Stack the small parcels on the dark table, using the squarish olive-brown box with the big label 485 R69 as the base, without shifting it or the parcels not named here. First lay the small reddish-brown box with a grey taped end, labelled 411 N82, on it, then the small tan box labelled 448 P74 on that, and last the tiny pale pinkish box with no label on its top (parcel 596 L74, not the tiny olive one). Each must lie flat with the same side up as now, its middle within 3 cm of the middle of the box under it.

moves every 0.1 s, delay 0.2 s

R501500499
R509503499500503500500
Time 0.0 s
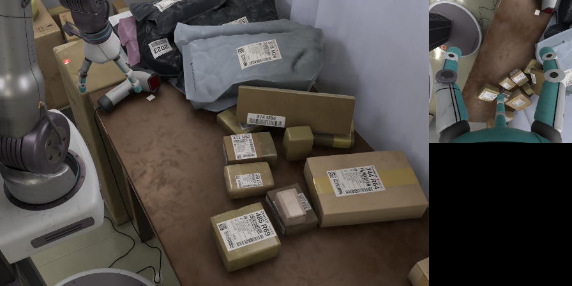C549 R444676451506598517589487544119t500431623i559534623m441534623e428580402

R520508498500508500500
R532512498500512500500
R541515498499515501500
R546518497498517501500
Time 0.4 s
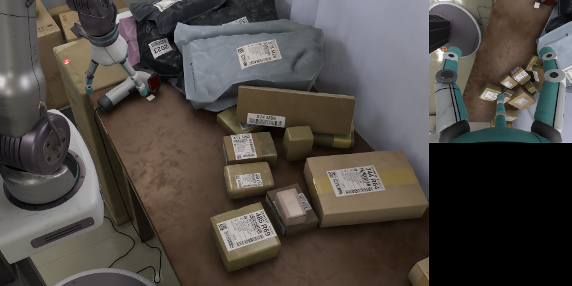C549 R449678451507598516592488537119t500431623i559534623m441534623e430581404

R549519497498517501500
R550519496498517502500
R549519496498517502500
R549520496498517502500
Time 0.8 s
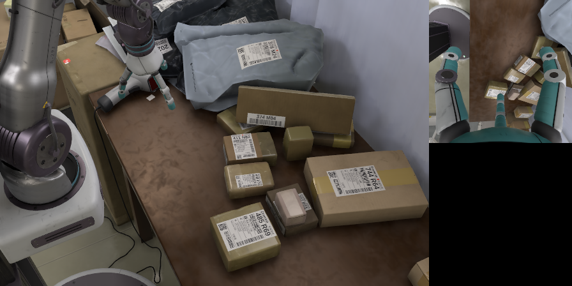C549 R467686451508599511599491514119t500431623i559534623m441534623e440586411

R549521496498517503500
R548522496497516503500
R548523496497515503500
R547525497497515503500
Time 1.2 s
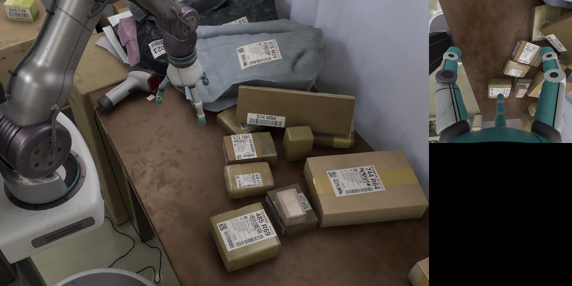C549 R488695449505600505599495489119t500431623i559534623m441534623e455595417

R545526497497514503500
R543528497498513503500
R542530498498512503500
R536529498498510503500
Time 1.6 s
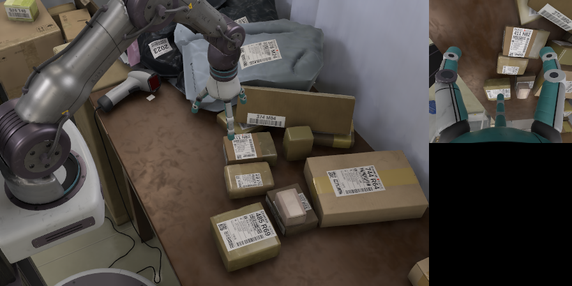C549 R507706448500600500595500469119t500431623i559534623m441534623e470610421

R529527498499508502500
R518519499500505500500
R507508499
hold
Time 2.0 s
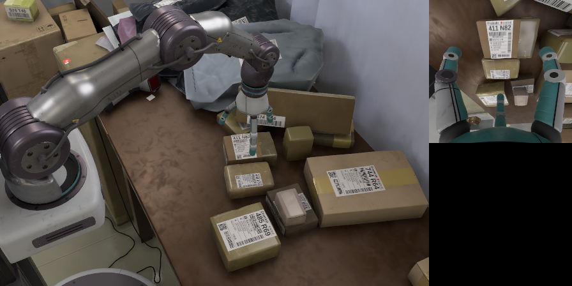C549 R521718447495600497590503456119t500431623i559534623m441534623e481631422

hold
hold
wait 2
R500499499
hold
